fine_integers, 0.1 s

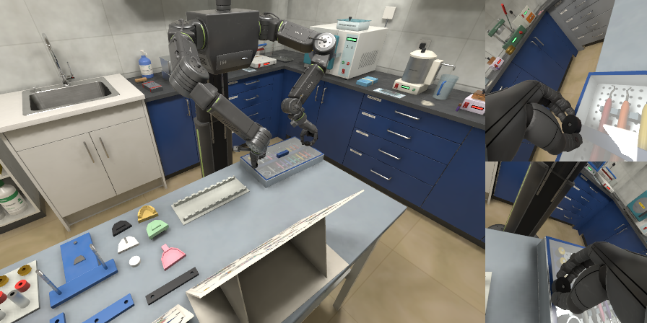R 440 -141 56, 1 -1 -100, -75 66 -1, 19, tips 13 23 104, 20 53 106, 5 55 105, -8 34 53, -18 33 48. L 468 165 54, 0 0 -100, -66 -75 0, 23, tips 12 -19 104, 20 -55 106, 5 -53 105, -8 -33 56, -18 -33 50. Base. Camera 1024 -654 647, -63 49 -60, 61 79 0
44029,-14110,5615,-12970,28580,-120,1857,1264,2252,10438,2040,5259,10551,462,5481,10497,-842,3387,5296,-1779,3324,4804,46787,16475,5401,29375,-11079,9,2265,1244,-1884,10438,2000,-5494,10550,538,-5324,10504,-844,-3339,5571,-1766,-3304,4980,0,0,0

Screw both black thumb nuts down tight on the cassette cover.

44029,-14044,5541,-6810,30665,-123,379,1535,4418,9696,1816,3998,10107,477,4316,10021,-843,3391,5128,-1774,3326,4650,46823,16431,5388,26431,-16941,-16,475,1351,-3213,10137,1904,-4887,10371,539,-4922,10305,-844,-3339,5272,-1766,-3304,4780,16,10,1
